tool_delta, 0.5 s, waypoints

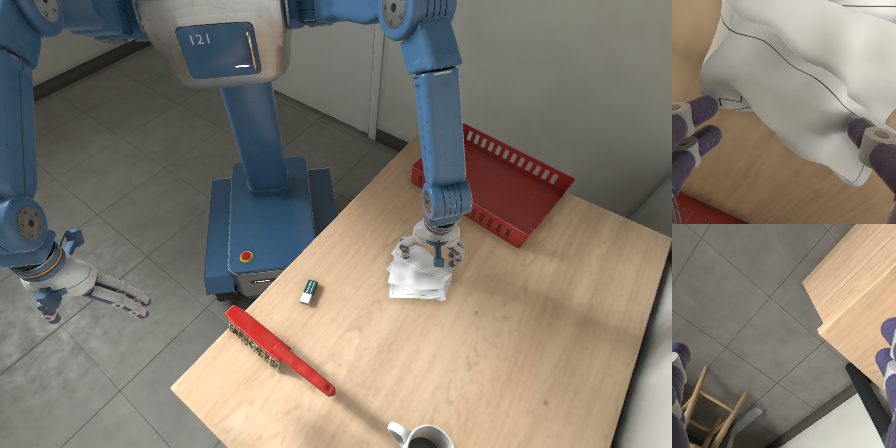R -417 600 275, 0 100 -2, 99 0 13, 126, tips 0 -75 146, 12 74 147, -12 74 147. L 203 751 475, 6 99 11, -99 5 14, 88, tips 0 53 145, 12 -52 146, -12 -52 147. Camera 799, -1 80 61, 100 2 0

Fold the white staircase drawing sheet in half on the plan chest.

R500500500 L502503505501498496501t500500500i500500500m500500500
